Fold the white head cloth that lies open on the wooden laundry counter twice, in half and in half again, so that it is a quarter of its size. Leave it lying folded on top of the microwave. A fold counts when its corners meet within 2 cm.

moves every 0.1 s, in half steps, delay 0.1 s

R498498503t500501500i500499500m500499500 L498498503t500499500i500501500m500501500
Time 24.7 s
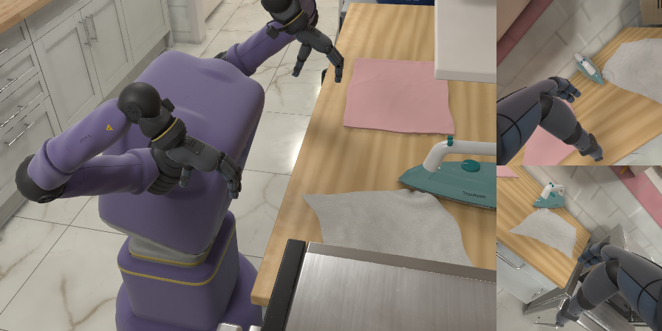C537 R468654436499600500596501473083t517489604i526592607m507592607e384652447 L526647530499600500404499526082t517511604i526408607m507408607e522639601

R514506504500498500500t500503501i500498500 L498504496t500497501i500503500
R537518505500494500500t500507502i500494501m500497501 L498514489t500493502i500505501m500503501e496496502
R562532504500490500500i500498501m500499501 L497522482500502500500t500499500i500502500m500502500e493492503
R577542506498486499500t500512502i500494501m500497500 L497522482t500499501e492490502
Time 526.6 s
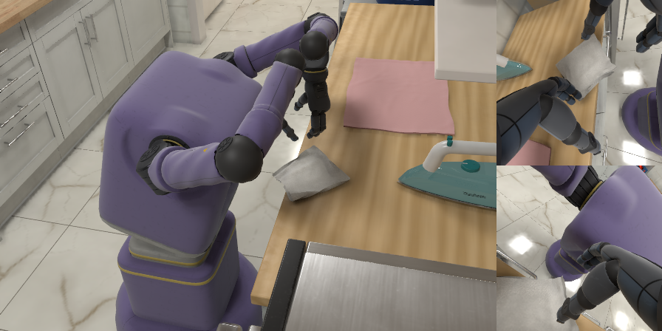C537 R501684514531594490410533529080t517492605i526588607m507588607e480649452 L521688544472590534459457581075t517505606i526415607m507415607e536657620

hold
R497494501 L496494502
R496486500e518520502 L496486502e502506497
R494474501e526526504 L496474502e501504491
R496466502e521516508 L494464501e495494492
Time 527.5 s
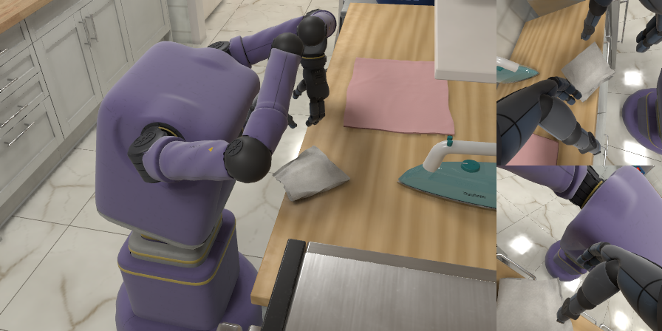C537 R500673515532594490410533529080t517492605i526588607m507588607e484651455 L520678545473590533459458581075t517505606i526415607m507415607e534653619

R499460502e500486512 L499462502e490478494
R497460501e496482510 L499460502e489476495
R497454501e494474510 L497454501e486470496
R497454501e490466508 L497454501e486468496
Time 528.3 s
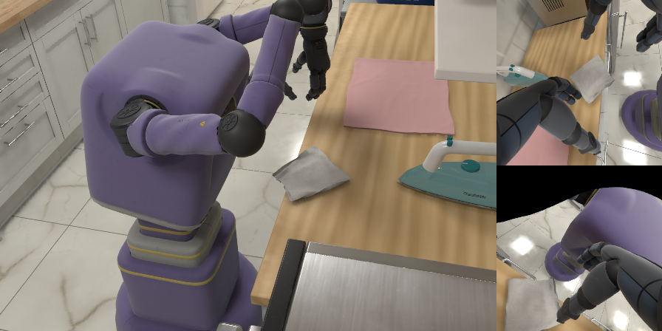C537 R500653515532594489410533529080t517492605i526588607m507588607e481635459 L520657545473590533459458581075t517505606i526415607m507415607e528637617

R500452500e485452505 L499454502e487466494
R500460500e486458503 L499460502e489472495
R499460502e488460504 L500460500e489472495
R499454502e487456506 L500454500e488468490
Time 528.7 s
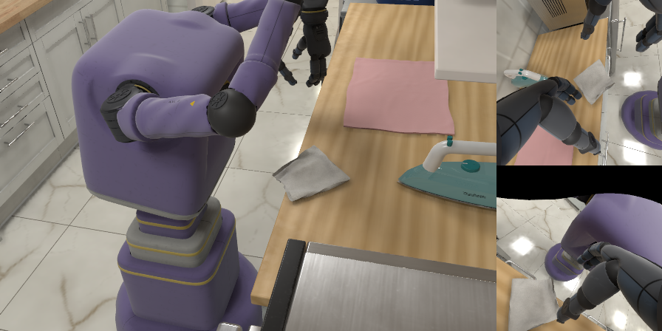C537 R500644515532594489410533529080t517492605i526588607m507588607e477625460 L520648544473590533459458581075t517505606i526415607m507415607e525630616

R499456502e487456506 L499456502502500501500e488472492
R500462500502500501500e488458504 L499462502e488474492
R500470500e489464502 L500472500e490478496
R500480500e494476501 L500480500e494492494
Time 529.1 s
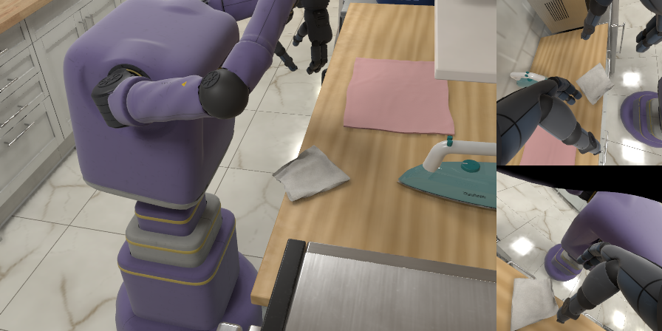C537 R501636515531594490410533529080t517492605i526588607m507588607e475617461 L520640544472590534459457581075t517505606i526415607m507415607e523625615

Le498504492
L499498502
hold
hold
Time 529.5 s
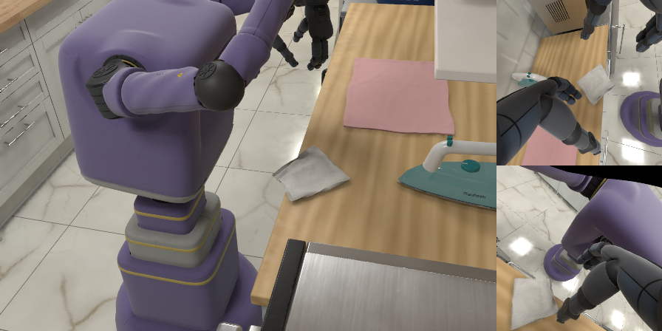C537 R501634514531595490410533529080t517492605i526588607m507588607e474615461 L521639544472590534459457580075t517505606i526415607m507415607e523624614

hold
hold
hold
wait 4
R499508497502516504500e490498489 L489510517497504498500e504504524
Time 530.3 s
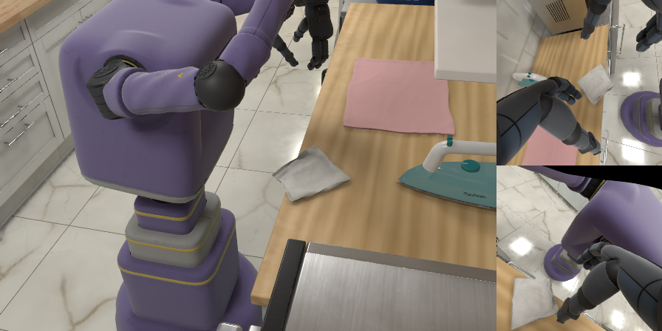C537 R501634514531594490410533529080t517492605i526588607m507588607e474614461 L521638544472590534459457581075t517505606i526415607m507415607e522624614

R501520491506534506500e486506477 L482526531493508496500e507508552
R504528486507544507500e484520469 L479536544493510493500e506506573
R504532483508548510500e484526466 L475540550492512490500e504514576
R504534483510550511500e481528467 L473544554489514491500e501528572
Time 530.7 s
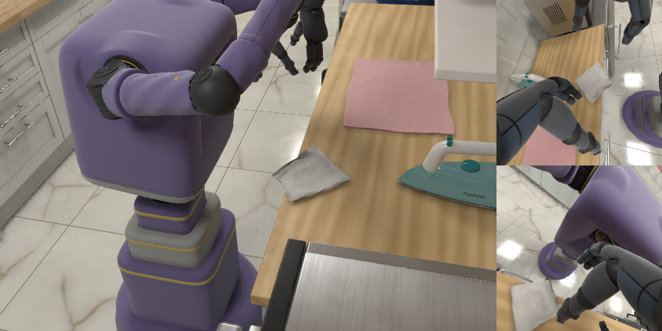C537 R502639512524596487419527552080t517492605i526588607m507588607e470617455 L518645551478593531462463585075t517505606i526415607m507415607e524626628

R502532485511548509500 L471548553489514491500
R504532483511548509500 L471550553489514491500
R502534482511550509500 L470552547489514491500
R502536482511550509500 L471560538488514492500e488560556
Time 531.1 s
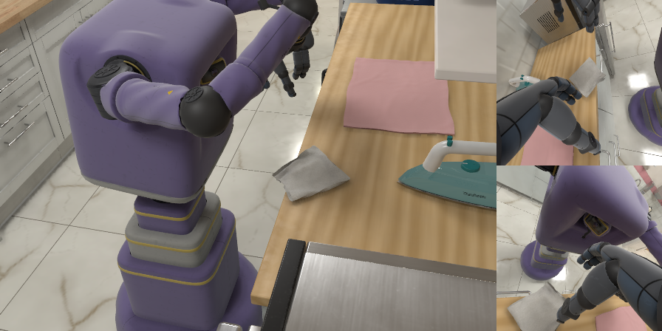C537 R502647508511599488443516580080t517492605i526588607m507588607e465624447 L512656563489596525469472591075t517505606i526415607m507415607e523635643

R501536479512548508500 L471566527485516493500
R499538476516548505500e453528458 L473568516484518495500
R494540472519548503500 L471570508483518496500
R491540470523546501500 L473572502483516496500
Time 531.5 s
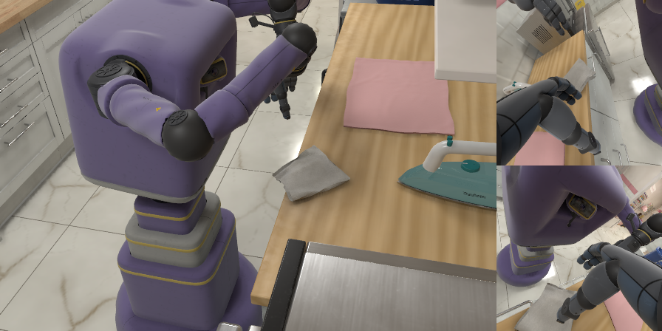C537 R503655504503600494471507596080t517492605i526588607m507588607e458628440 L507670567495598517478483596075t517505606i526415607m507415607e520645651

R491544470524544499500 L474574500483516496500
R491544470524544499500 L475574498482516498500
R489544472523546501500 L475574498482516498500
R484548473524544499500 L474574496483516496500
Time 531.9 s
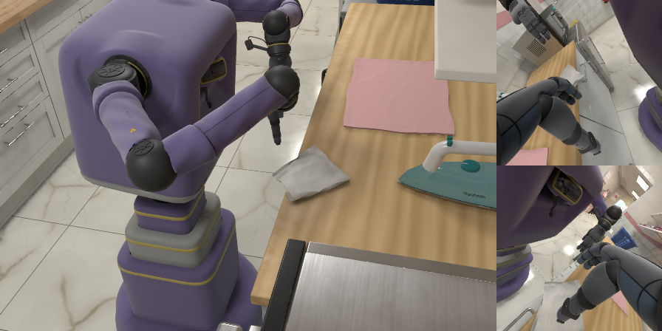C537 R501665498504599511506489599080t517492605i526588607m507588607e441637431 L502686567498600504490496599075t517505606i526415607m507415607e514658659

R477554476529542495500 L478574490483514496500
R465562480533540490500 L481574485482512498500
R456566486532534487500 L485570483483508501500
R458562495527530487500 L487562483486506500500
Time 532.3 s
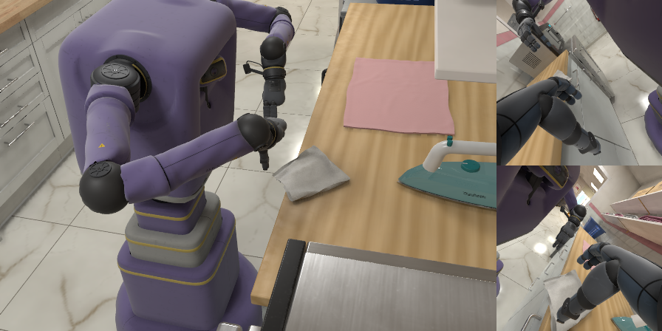C537 R496677493513595529536468588081t517492605i526588607m507588607e420643426 L497702564499600491501509600075t517505606i526415607m507415607e507669664

R465556499525524487500 L492550483488504500500
R468550498522522488500 L492544486488504500500
R477536499514516490500 L492530490490504501500
R488518504506508494500 L496514495
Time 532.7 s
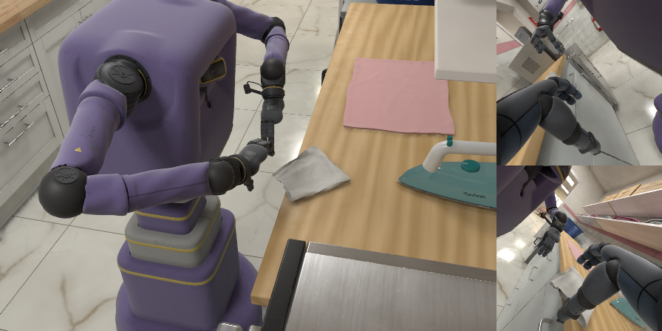C537 R488690492529586543548448571081t517492605i526588607m507588607e404644426 L495715560498598481505519598075t517505606i526415607m507415607e502677664

R494510506502504497500 L498506499
R495508504502504497500 L498504499498500499500
R493508503502504497500 L497506498
R494508506502504497500 L497506498497500501500
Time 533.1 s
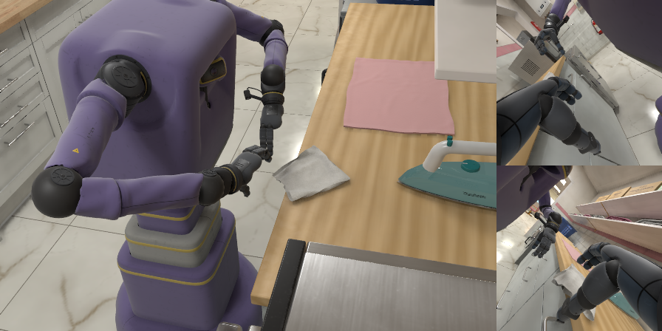C537 R486694493535583544550444566081t517492605i526588607m507588607e401644426 L495718559498598478506522597075t517505606i526415607m507415607e501678664

R494508506503504499500e496512502 L498506499
R493508503503506499500e489516502 L498506499497500501500
R493510503503506499500e491518504 L497504498
R493510507502504497500e491520504 L496504500498502499500
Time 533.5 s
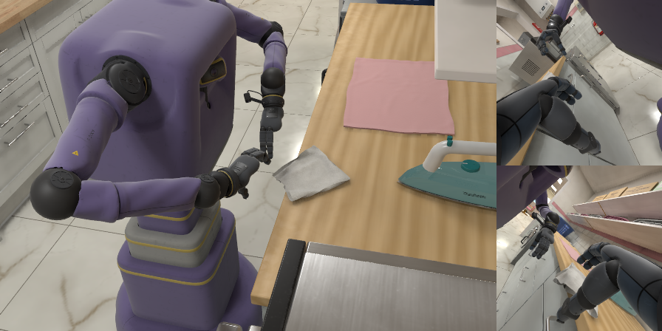C537 R486696494537582544552443564081t517492605i526588607m507588607e400646426 L495719558498597477506523597075t517505606i526415607m507415607e501679664

R492510509502502497500e490526505 L496506500
R492510505502504497500e486528508 L497506498497500501500
R491510499504506498500e481522507 L497506498497500501500
R492508497504506498500e481520507 L498506499
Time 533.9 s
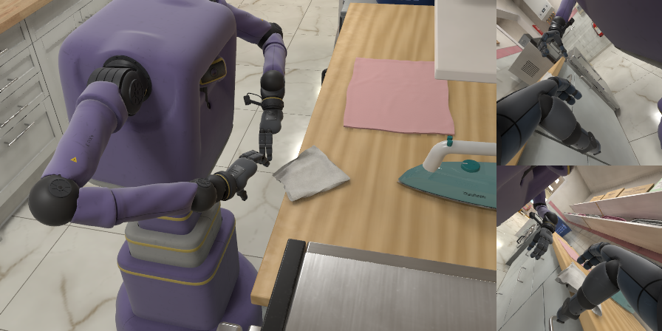C537 R485699495540580545552440561081t517492605i526588607m507588607e398650427 L494721557497597475506525597075t517505606i526415607m507415607e500680664

R493508500501506498500e486520508 L498506499498500499500
R493510503501506498500e491516506 L497506498
R492508505504506498500 L497506498497502501500
R488518507505508496500 L496510495496502500500
